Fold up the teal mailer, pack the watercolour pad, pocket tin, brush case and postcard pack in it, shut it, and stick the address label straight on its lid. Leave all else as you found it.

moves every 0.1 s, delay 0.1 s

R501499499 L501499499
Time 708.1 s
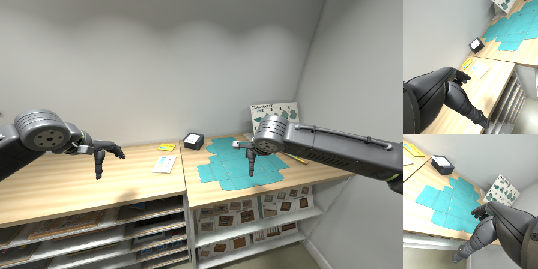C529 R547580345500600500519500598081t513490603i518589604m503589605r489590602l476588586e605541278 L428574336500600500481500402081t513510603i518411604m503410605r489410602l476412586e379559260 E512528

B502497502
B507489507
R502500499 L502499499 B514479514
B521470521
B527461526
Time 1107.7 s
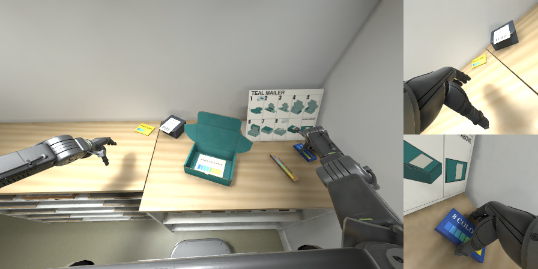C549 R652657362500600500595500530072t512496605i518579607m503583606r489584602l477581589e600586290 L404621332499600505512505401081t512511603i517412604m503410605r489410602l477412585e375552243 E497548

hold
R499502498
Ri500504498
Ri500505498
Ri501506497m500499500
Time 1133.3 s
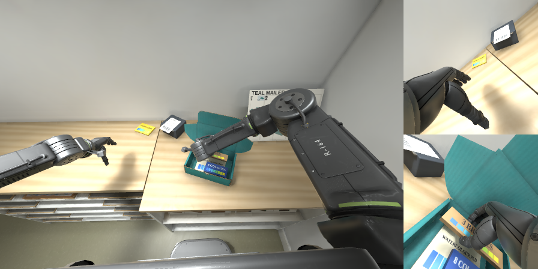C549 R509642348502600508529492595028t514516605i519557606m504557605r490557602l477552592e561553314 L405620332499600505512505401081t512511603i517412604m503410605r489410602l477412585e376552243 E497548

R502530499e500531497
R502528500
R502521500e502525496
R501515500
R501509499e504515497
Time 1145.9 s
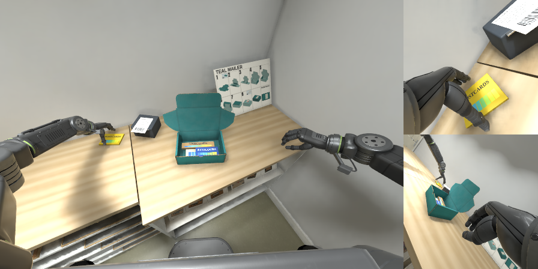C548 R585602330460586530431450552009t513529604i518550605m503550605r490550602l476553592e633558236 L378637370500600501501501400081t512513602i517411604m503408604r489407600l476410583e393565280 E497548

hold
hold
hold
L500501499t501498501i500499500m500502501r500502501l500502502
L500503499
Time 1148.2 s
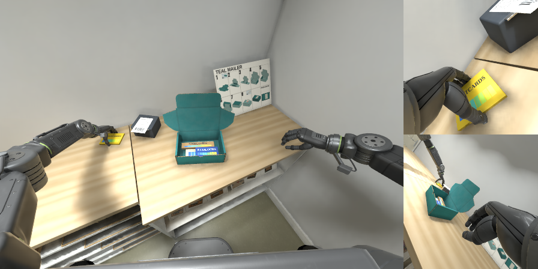C548 R585602330459586530431449552009t513529604i518550605m503550605r490550602l476553592e633558236 L377642372500600501502501400077t513504604i517416605m503412605r489416602l476415587e397570283 E497548

Li500499501l500501500
Ll500502501
Lt500498501l500501500
Li500499500m500506501l500499500
Lm500506500
Lt500499500m500501500r500501500
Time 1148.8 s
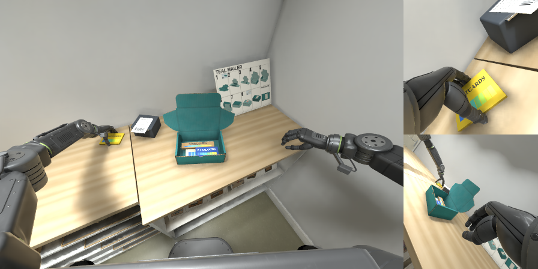C548 R585602330459586530431449552009t513529604i518550605m503550605r490550602l476553592e633558236 L377642372500600502502502400078t513505604i517414605m503416605r489416602l476414587e397570283 E497548

Lt500494501i500502500m500502500l500504502
Lt500488502i500505502m500503501r500502501l500505502
Lt500484502i500506502m500504501r500503501
hold
Lr500502500
Lm500505500
hold
L500501498
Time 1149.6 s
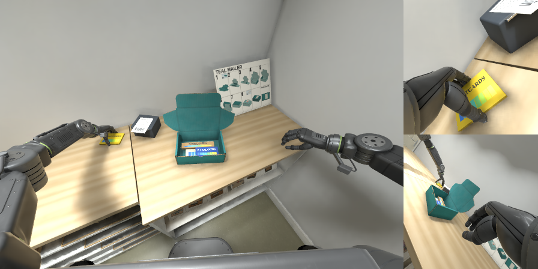C548 R585602330459586530431449552009t513529604i518550605m503550605r490550602l476553592e633558236 L377642372500600501502501400075t512503605i517416606m503417605r489417602l476419589e397570283 E497548

L500500498
L500498498
L500496498
L500493498
L501491498
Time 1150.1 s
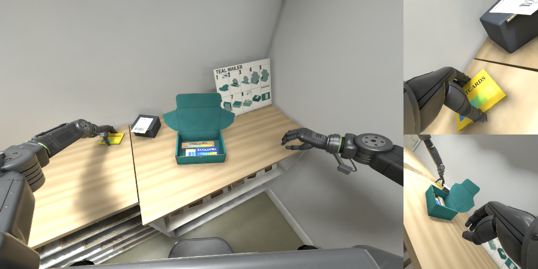C548 R585602330459586530431450552009t513529604i518550605m503550605r490550602l476553592e633558236 L378642371500600501502501400074t513503605i517416606m503417605r489417602l476419589e396569282 E497548

L501489497
L502487497
L502486496e492486496
L502486494
L502489495
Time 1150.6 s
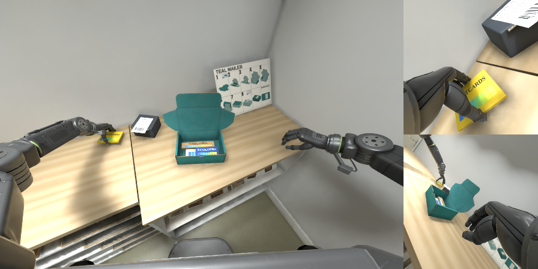C548 R585601330459586530431450552009t513529604i518550605m503550605r490550602l476553592e633558236 L378636371499600502502502400074t513503605i517416606m503417605r489417602l476419589e393563280 E497548

hold
hold
hold
hold
L504495493
L507491485
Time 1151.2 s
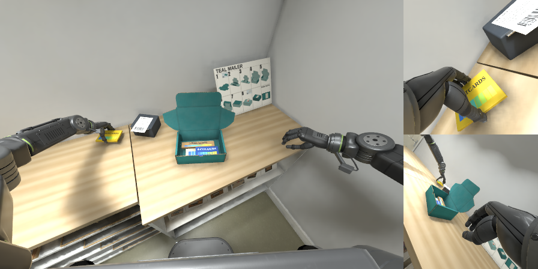C549 R585601330459586530431450552009t513529604i518550605m503550605r490550602l476553592e633558235 L379634369500600501502501400074t513503605i517416606m503417605r489417602l476419589e391561279 E497548

L512485474501499500500
L517482465
L521480458501498499500
L523480455
L523479455500498499500
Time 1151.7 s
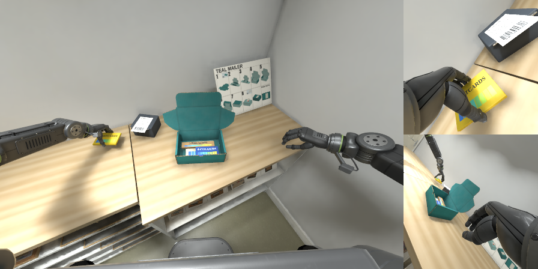C548 R585601330459586530431449552009t513529604i518550605m503550605r490550602l476553592e633558236 L385628357499600503503503400074t513503605i517416606m503417605r489417602l476419589e382551266 E497548

L522479456500498499500
L524480459
L528482465501499499500r501503501
L536485476
L543488487
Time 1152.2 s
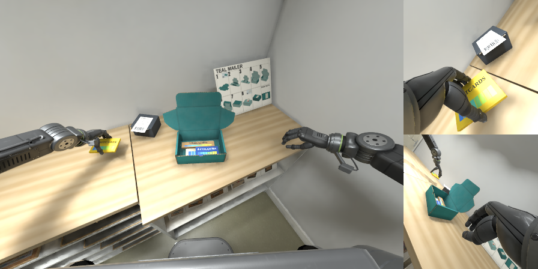C548 R585600330459586530431450552009t513529604i518550605m503550605r490550602l476553592e633558236 L397620342500600504506504400074t513503605i517416606m503417605r490417602l476419589e377550250 E497548

L549489495500500500500m500504501r500502500
L551490498
L552490499
L551491499
L551490499501500500500
